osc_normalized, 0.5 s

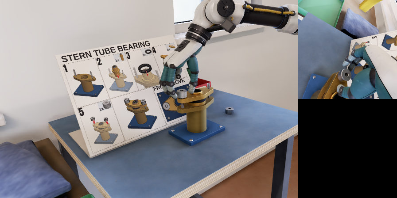R 411 -339 145, 0 0 -100, 82 57 0, 41, tips 15 19 124, 24 75 125, 7 74 125, -10 40 66, -22 39 59. Base. Camera 340 350 383, 22 -91 -34, -98 -20 -9

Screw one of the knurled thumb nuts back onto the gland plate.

[0.007, 0.006, 0.004, 0.007, 0.003, 0.582, 0.15, 0.000, 0.000, 0.000, 0.000, 0.000, 0.000, 0.000, 0.000, 0.000, 0.000, 0.000, 0.000, 0.000, 0.000, 0.000, 0.000, 0.000, 0.000]
